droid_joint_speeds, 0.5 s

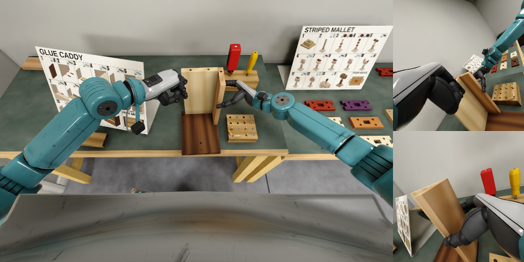R joints 34 35 -55 78 120 -19 -5, 517 -84 965, -3 91 -42, 100 4 0, 73, tips 14 4 125, 21 92 126, 4 92 125. L joints 23 35 -37 123 45 -44 4, 426 36 1077, 26 -45 -85, -58 63 -51, 0, tips 21 -44 80, 17 -47 124, 6 -43 74. Torso joints 437. Base. Head 0 62. Camera 97 0 1474, 47 0 -88, 0 -100 0

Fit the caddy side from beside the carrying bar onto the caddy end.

[-0.04, 0.08, -0.08, 0.16, -0.01, 0.12, 0.05, 0.40, 0.000, 0.000, 0.000, 0.000, 0.000, 0.000, 0.001, -0.002, -0.001, -0.52, 0.49, 0.03, 0.16, 0.21, 0.80, -0.30, 1.00, 0.000, 0.000, 0.000, 0.000, 0.000, 0.000, 0.000, 0.000, 0.000, 0.001, 0.000, 0.000, 0.000, 0.00, 0.00]
